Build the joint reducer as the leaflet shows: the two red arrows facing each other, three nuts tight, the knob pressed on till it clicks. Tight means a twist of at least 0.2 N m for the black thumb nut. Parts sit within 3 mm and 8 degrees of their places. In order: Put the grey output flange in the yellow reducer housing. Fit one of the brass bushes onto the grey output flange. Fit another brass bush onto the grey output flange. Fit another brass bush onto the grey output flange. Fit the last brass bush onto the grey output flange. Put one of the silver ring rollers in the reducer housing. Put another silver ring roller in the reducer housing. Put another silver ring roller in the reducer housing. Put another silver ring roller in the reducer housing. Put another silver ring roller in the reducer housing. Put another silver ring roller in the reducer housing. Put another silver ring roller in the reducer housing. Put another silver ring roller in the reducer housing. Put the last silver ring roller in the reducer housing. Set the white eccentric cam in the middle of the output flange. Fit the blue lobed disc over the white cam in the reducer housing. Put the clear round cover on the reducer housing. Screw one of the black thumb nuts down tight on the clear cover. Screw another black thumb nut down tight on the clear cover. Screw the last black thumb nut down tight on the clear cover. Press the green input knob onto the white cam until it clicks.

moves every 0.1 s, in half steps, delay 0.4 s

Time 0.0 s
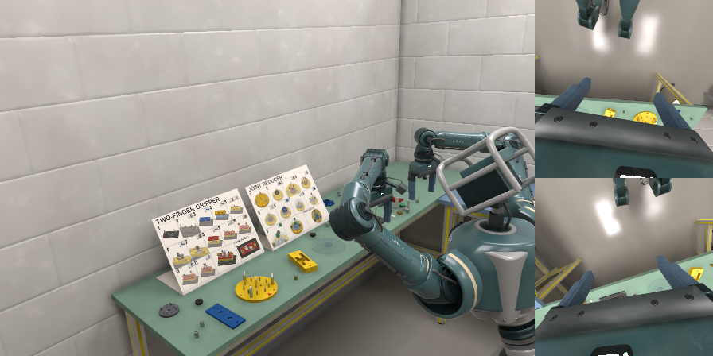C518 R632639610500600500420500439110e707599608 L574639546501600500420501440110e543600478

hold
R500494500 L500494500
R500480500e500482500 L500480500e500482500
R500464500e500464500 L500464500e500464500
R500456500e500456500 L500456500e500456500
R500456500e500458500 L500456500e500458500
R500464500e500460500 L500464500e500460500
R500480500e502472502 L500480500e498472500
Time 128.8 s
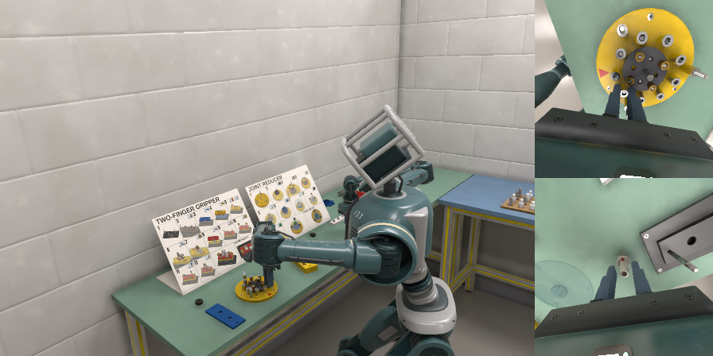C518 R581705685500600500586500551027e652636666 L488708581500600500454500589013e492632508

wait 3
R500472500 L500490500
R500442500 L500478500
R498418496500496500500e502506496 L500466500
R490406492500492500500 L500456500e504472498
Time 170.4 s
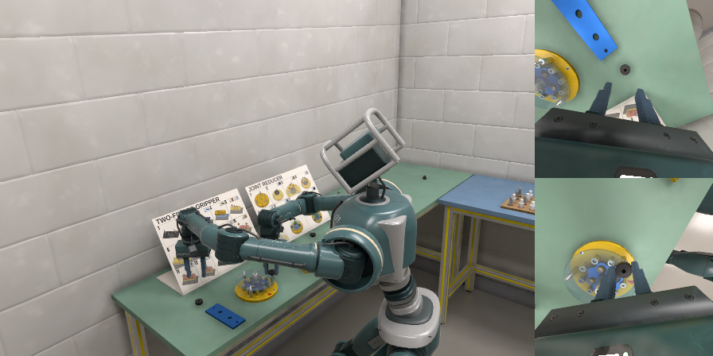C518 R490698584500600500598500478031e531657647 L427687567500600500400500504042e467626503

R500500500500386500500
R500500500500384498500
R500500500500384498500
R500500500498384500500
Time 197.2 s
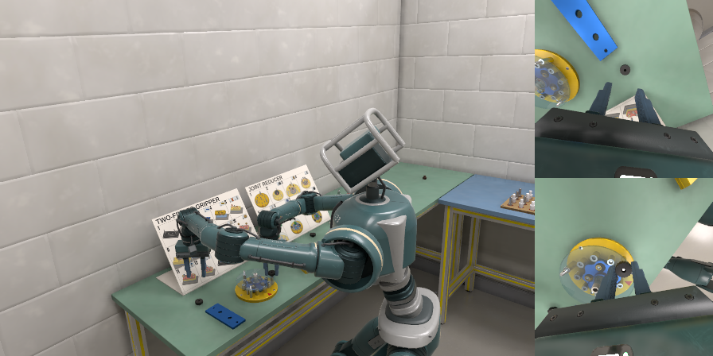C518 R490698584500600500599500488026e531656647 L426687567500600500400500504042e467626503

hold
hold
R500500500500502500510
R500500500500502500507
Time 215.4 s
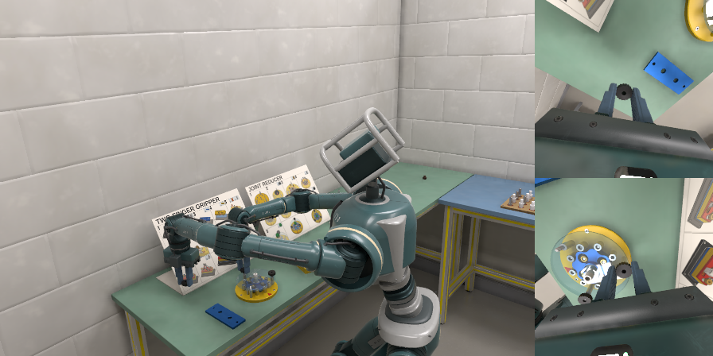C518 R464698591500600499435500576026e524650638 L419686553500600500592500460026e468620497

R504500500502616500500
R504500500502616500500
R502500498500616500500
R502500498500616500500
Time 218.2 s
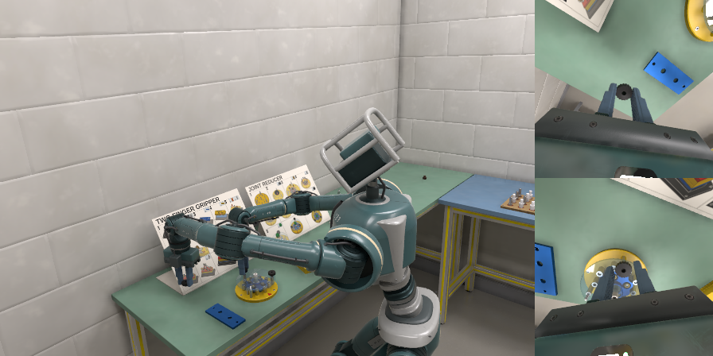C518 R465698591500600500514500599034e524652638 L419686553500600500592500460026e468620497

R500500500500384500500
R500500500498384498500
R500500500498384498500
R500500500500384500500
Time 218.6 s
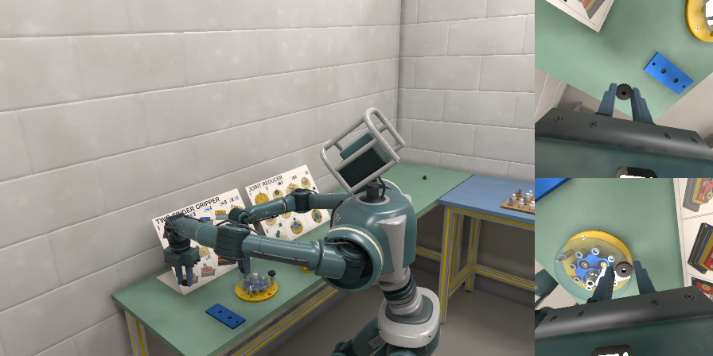C518 R465698591500600500432500573034e523650638 L419686553500600500592500460026e468620497

R500500500500384500500
R500498500500384500500
R500500500500384498500
R500500500500384498500
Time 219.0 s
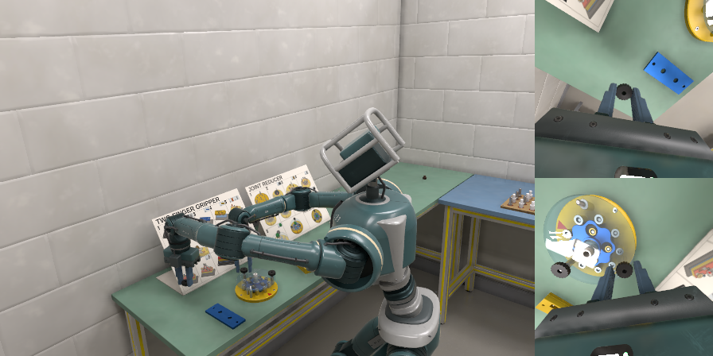C518 R465698591500600500400500493034e523648638 L419686553500600500592500460026e468620497

R500500500498384498500
R500500500498386500500
R500500500500386500500
R500500500500392500500
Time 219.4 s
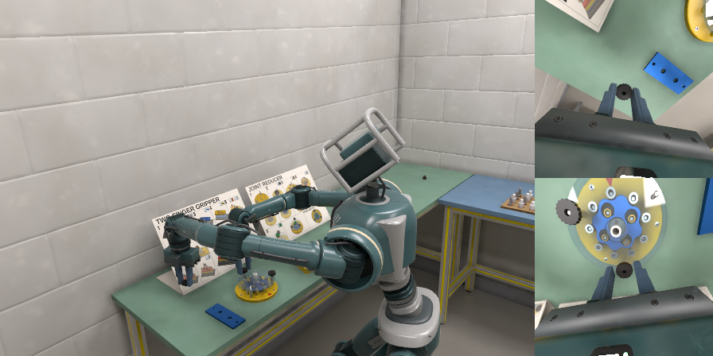C518 R465698591500600500443500418034e523646638 L419686553500600500592500460026e468620497

R500500500500432500500
hold
hold
hold
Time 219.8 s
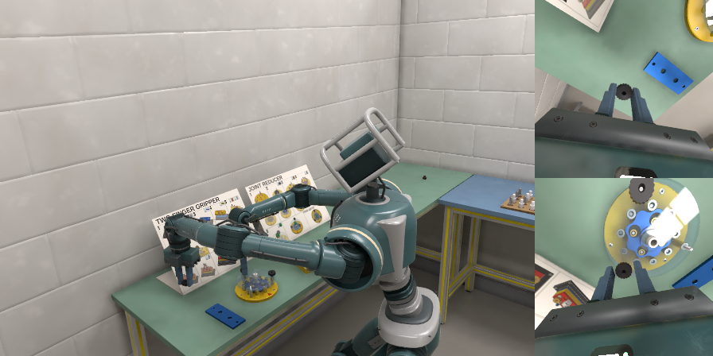C518 R465698591500600500526500404034e523645639 L419686553500600500592500460026e468620497

R500500500500510500466
R500500500500524500500
R500500500500550500500
R500500500500576500500
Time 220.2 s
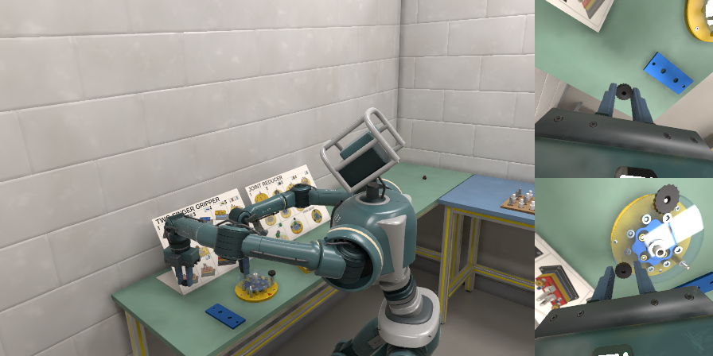C518 R465698591500600500545500411034e523645639 L419686553500600500592500460026e468620497

R500500500500596500500e500512498
R500500500500610500500
R500500500500614500500
R500500500500616500500
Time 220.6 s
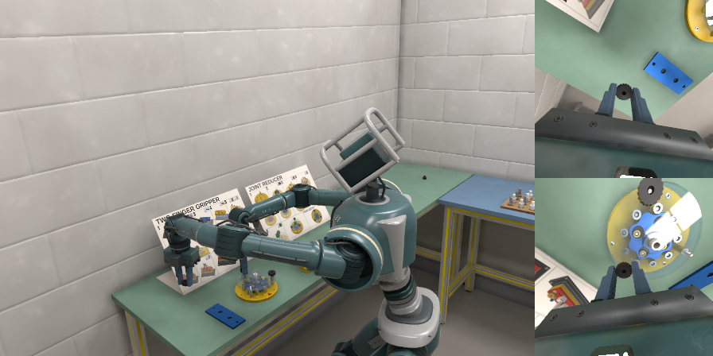C518 R465698591500600500518500402027e523645639 L419686553500600500592500460026e468620497

R500500500502616500500
R500500500502616500500
R500500502502616502500
R502500502502616502500
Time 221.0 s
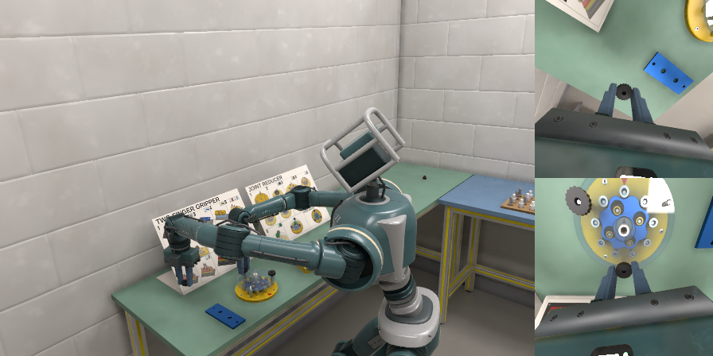C518 R465698591500600500439500421026e523647638 L419686553500600500592500460026e468620497

R502500502500616500500
R502500502500616502500
R502500502502616502500
R502500500502616500500
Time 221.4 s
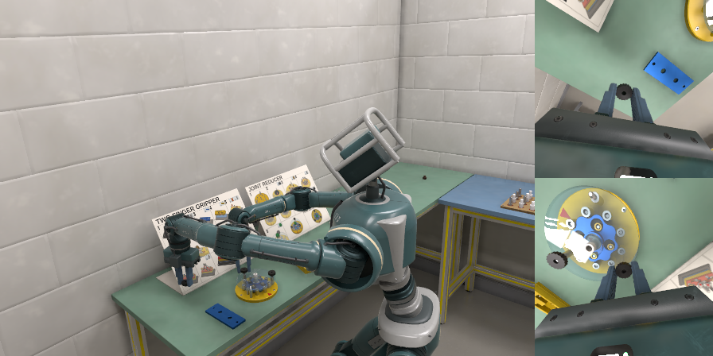C518 R464698591500600500400500497026e523648638 L419686553500600500592500460026e468620497

R502500500500616500500
R502500500500616500500
R504500500502616500500
R504500500502616500500e500516496
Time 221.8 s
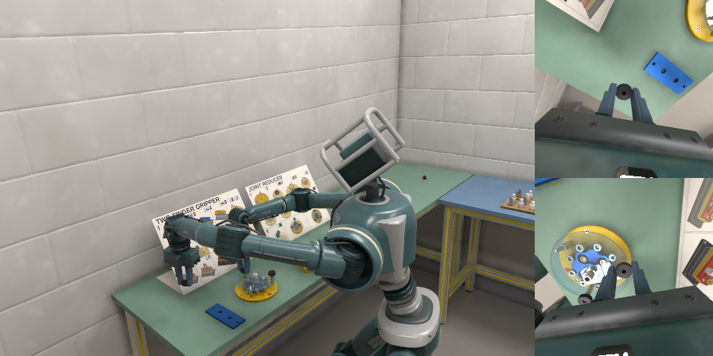C518 R464698591500600500435500576026e524649638 L419686553500600500592500460026e468620497

R504500500500614500500
R502500500500614500500
R502500498500616500500
R502500498500616500500
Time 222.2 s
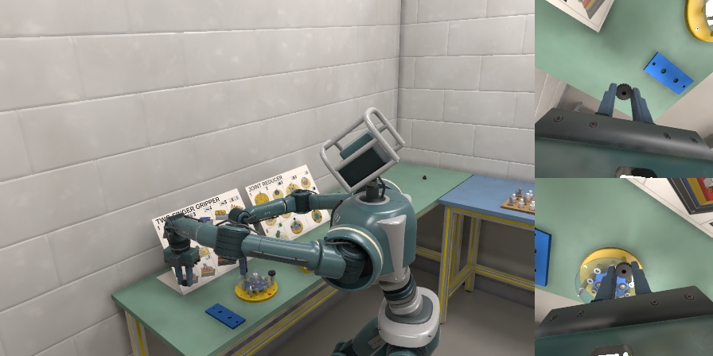C518 R464698591500600500519500598026e524651638 L419686553500600500592500460026e468620497

R502500498500616500500
R502500498500616500500
R502500498500614500500
R502500498500606500500
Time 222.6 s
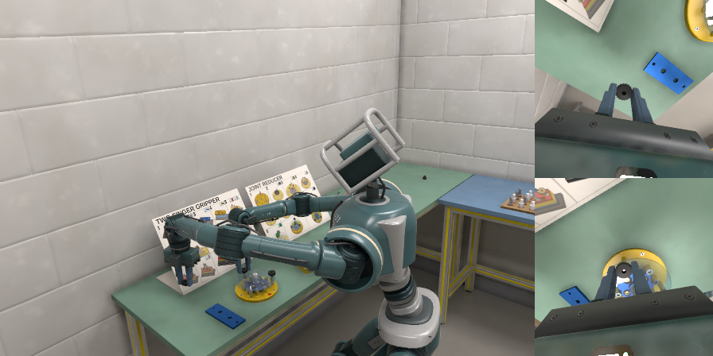C518 R464698591500600500588500548026e524654637 L419686553500600500592500460026e468620497

R502500498500566500500
R502500498500522500500
hold
R500500498500500500500
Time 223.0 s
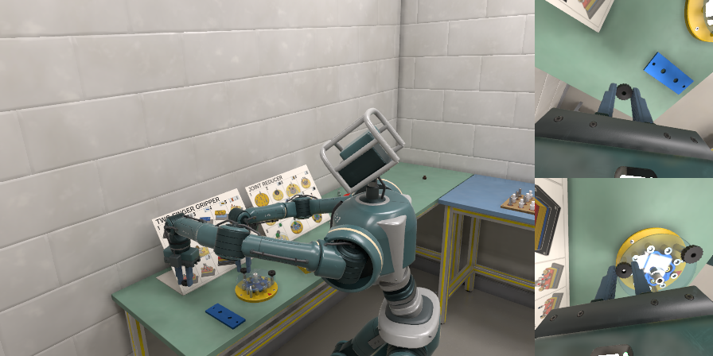C518 R465698591500600500593500463026e524656636 L419686553500600500592500460026e468620497

hold
R500500498500498500510
R502500498500490500507
R500500498500476500500
R500500502500450500500
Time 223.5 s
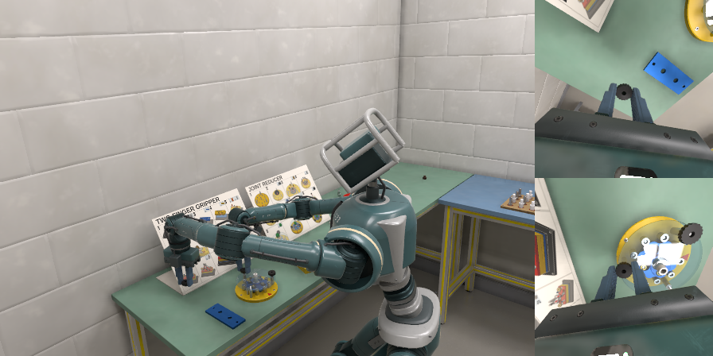C518 R465698591500600500584499445026e524657636 L419686553500600500592500460026e468620497

R500500502500424500500
R500498502500404500500
R500500500500392500500
R500500500500386500500
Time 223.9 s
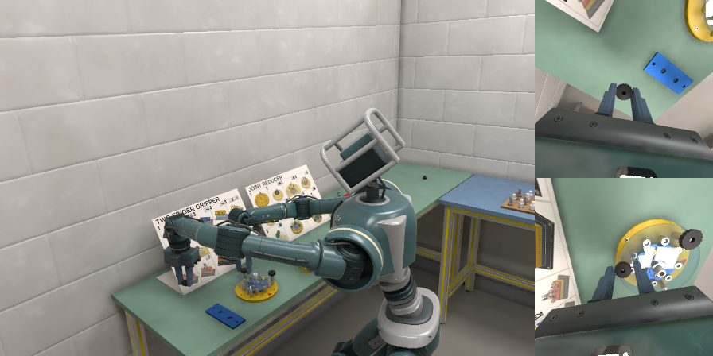C518 R465698591500600500591499458033e524657636 L419686553500600500592500460026e468620497

R500500500500384500500
R500500500500384498500
R500500500500384498500
R498498500498384500500
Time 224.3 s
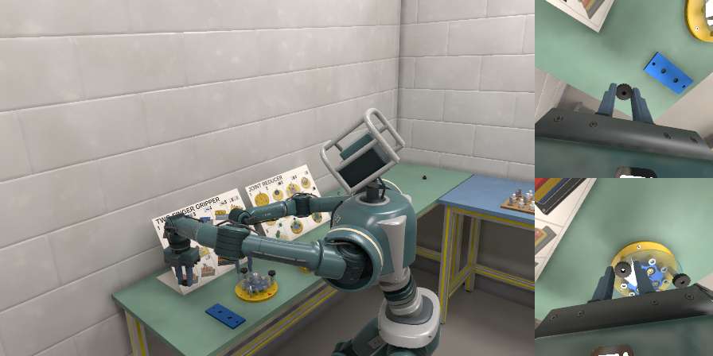C518 R465698591500600500595500531033e524654637 L419686553500600500592500460026e468620497

R500500502498384500500e500498502
R500500500500384498500
R500500498500384500500
R500500500500384500500
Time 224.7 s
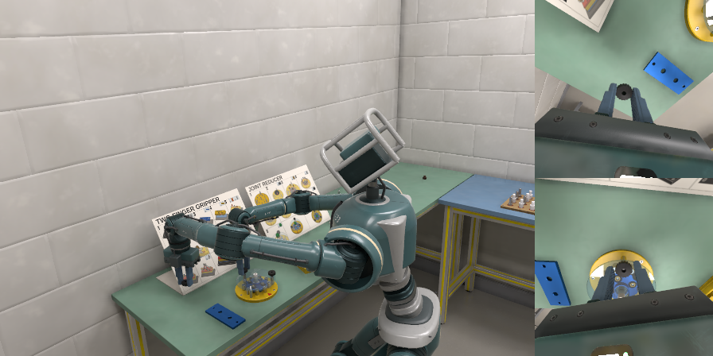C518 R465698591500600500535500594033e523652637 L419686553500600500592500460026e468620497

R500500500500384498500
R500500500500384498500
R500500500498386500500
R500500500498386500500
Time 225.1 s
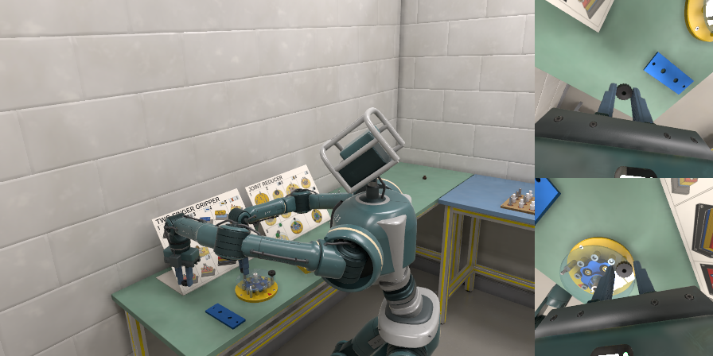C518 R465698591500600500449500586033e524650638 L419686553500600500592500460026e468620497

R500500500500384498500
R500500500500384498500
R500500500500384500500
R500500502500384500500
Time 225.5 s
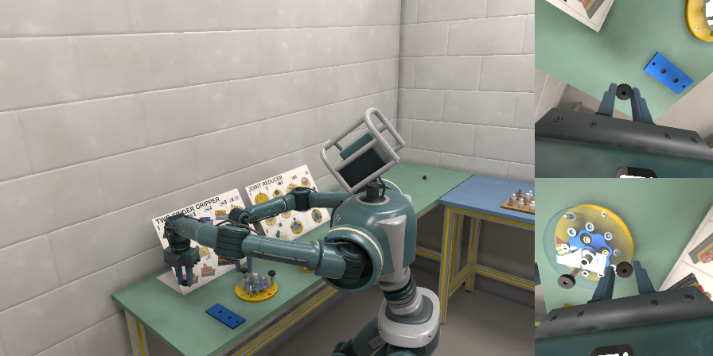C518 R465698591500600500401500515033e524648638 L419686553500600500592500460026e468620497

R500500500500384498500
R500500500500384498500
R500500500498384498500
R500500500498384498500
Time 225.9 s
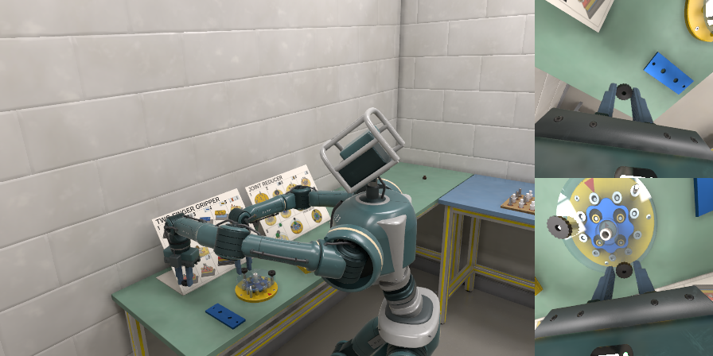C518 R465698591500600500426500433033e523647638 L419686553500600500592500460026e468620497

R500500500500392500500
R500500500500434500500
R500498500500478500500
hold
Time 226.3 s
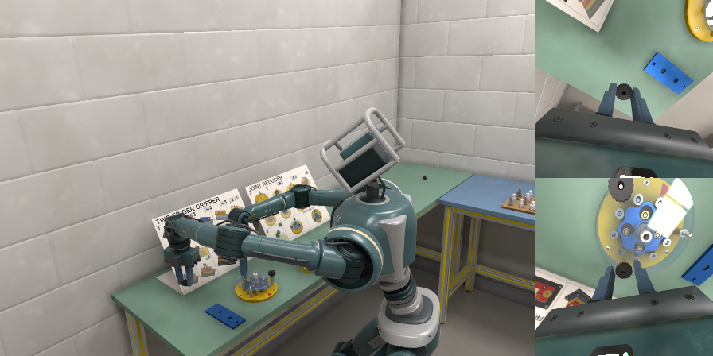C518 R465698591500600500506500400033e523645639 L419686553500600500592500460026e468620497

R500500500
R500500500500502500466
R500500500500510500500
R500500500500524500500
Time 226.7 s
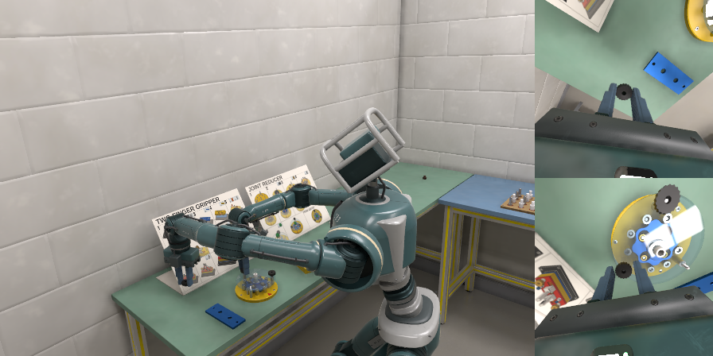C518 R465698591500600500545500411033e523645639 L419686553500600500592500460026e468620497

R500500500500550500500
R500500500500576500500e500512498
R500500500500596500500
R500500500500610502500
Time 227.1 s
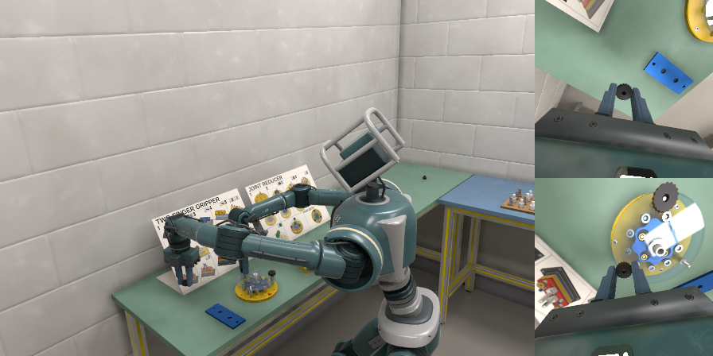C518 R465698591500600500540500408026e523645639 L419686553500600500592500460026e468620497

R500500500502616502500
R500500500502616500500
R500500500500616500500
R500500500500616500500
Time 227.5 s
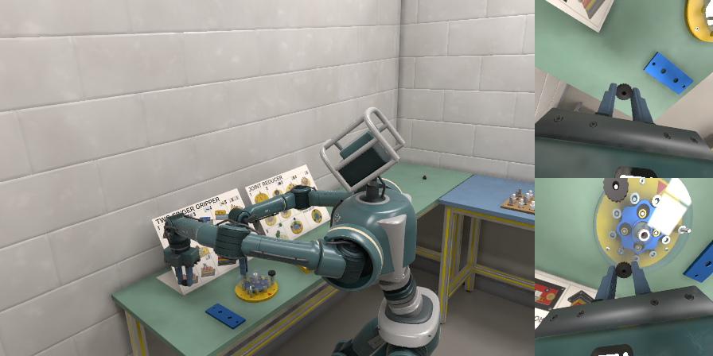C518 R465698591500600500479500402026e523646638 L419686553500600500592500460026e468620497

R500500502500616500500
R502500502502616500500
R502500502502616500500
R502500502502616502500
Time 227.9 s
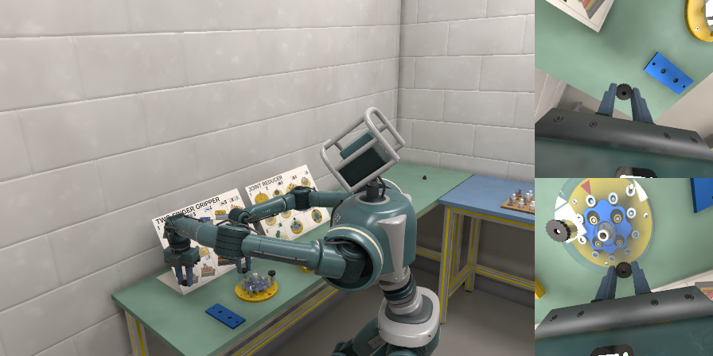C518 R465698591500600500411500455026e523647638 L419686553500600500592500460026e468620497

R502500502502616502500
R502500500500616500500
R502500500500616500500
R502500500502616500500
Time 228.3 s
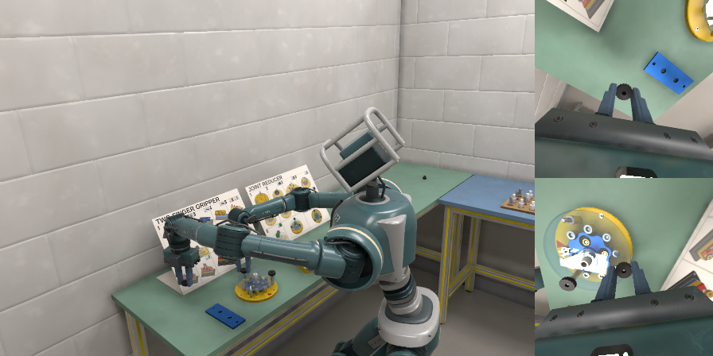C518 R464698591500600500409500541026e523649638 L419686553500600500592500460026e468620497

R502500500502616500500
R504500500502616500500
R504500500502616500500
R504500500502614500500e500516496
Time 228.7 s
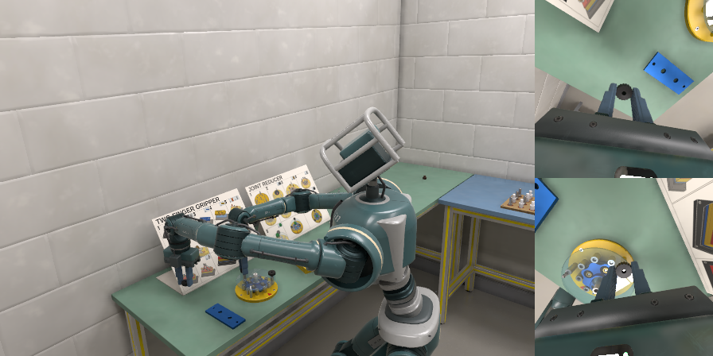C518 R464698591500600500475500597026e524650638 L419686553500600500592500460026e468620497

R502500500502614500500
R502500498500616500500
R502500498500616500500
R502500498500616500500
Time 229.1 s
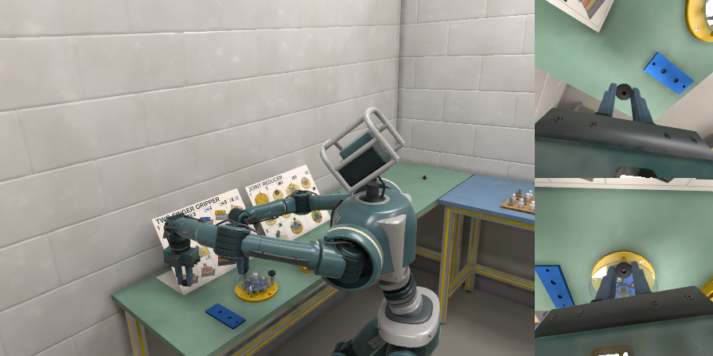C518 R464698591500600500559500580026e524652638 L419686553500600500592500460026e468620497

R502500498500616502500
R502500498500608502500
R502500498500566500500
R502500498500522500500
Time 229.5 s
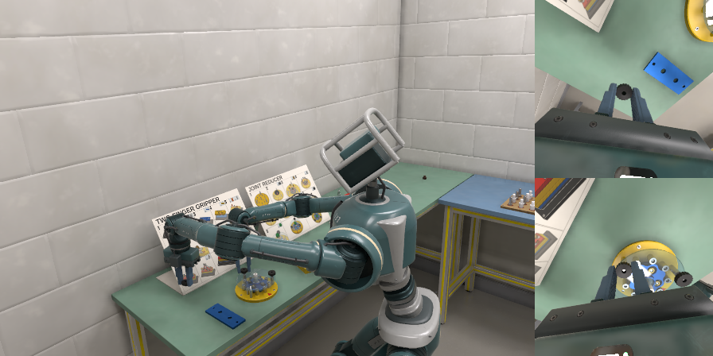C518 R464698591500600500600500505026e524655637 L419686553500600500592500460026e468620497

hold
hold
R500500498500490500510
R500500498500476500508
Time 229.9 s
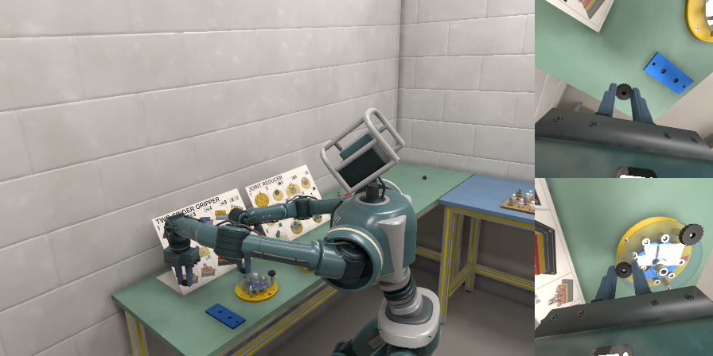C518 R465698591500600500584500445026e524657636 L419686553500600500592500460026e468620497

R500500500500450500500
R500500500500422500500
R500500500500402500500
R500500502500390498500
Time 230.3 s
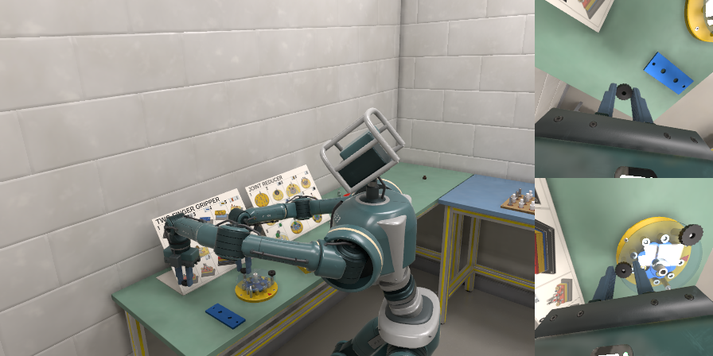C518 R465698591500600500586500449035e524657636 L419686553500600500592500460026e468620497

R500500502500386498500
R500500500500384500500
R500500500498384500500
R500500500498384498500
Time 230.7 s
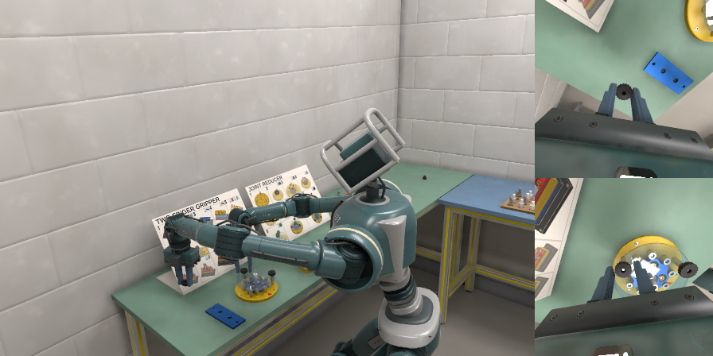C518 R465698591500600500600500510034e524655637 L419686553500600500592500460026e468620497

R500500500500384500500
R500500500500384500500
R500500500500384500500
R500500500500384500500e500500500
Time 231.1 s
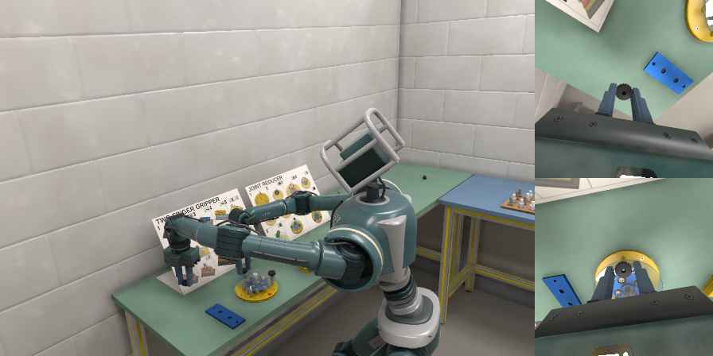C518 R465698591500600500555500583034e524652638 L419686553500600500592500460026e468620497

R500500500500384498500
R500500498500384498500
R500500500498384500500
R500498500498384500500
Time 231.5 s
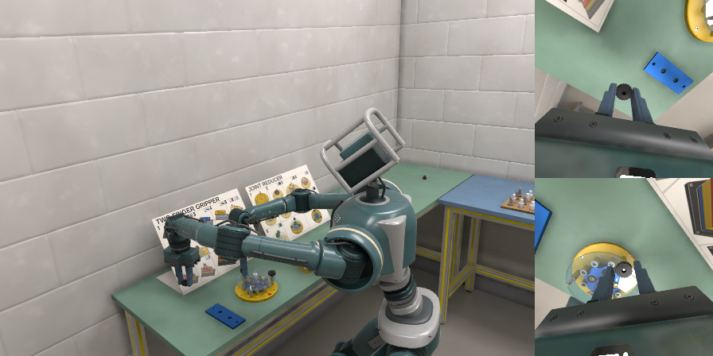C518 R465698591500600500470500595034e524650638 L419686553500600500592500460026e468620497

R500498500500384498500
R500500500500384498500
R500502500500384500500
R500500500500384500500
